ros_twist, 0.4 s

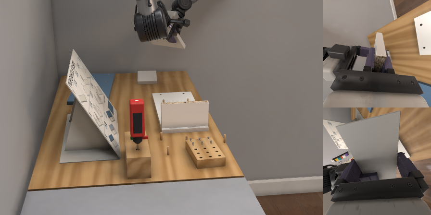R 183 -126 1027, -7 73 -68, 7 -68 -73, 94. L 131 -109 1030, 7 -68 -73, -8 73 -68, 16. Base. Camera -1131 1451 1477, 61 -71 -36, -76 -65 -1

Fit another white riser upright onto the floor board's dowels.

right_twist: {linear: {x: 0.000, y: 0.009, z: 0.001}, angular: {x: 0.00, y: 0.00, z: 0.00}}
right_gripper: {position: 0.094}
left_twist: {linear: {x: 0.000, y: 0.017, z: -0.005}, angular: {x: 0.00, y: 0.00, z: 0.00}}
left_gripper: {position: 0.000}
cmd_vel: {linear: {x: 0.000, y: 0.000}, angular: {z: 0.002}}
